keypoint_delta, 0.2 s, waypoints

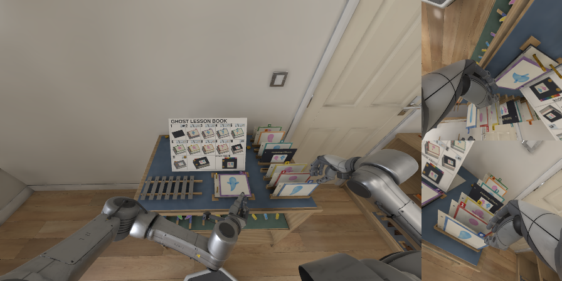R 439 499 335, 0 100 0, -2 0 100, 18, tips 16 34 134, 25 67 136, 7 68 136, -11 69 131. L 142 609 302, 45 -5 89, -25 -97 8, 10, tips 16 -37 134, 26 -63 135, 7 -64 135, -11 -45 64. Base. Head -12 41. Camera 1476, 0 66 75, 100 0 0

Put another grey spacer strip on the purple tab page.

R500500500500500495500500504t500500500i500500500m500500500r500500500 L500500500499496501501505500t500500500i499499500m500501500r500501506 B500500500
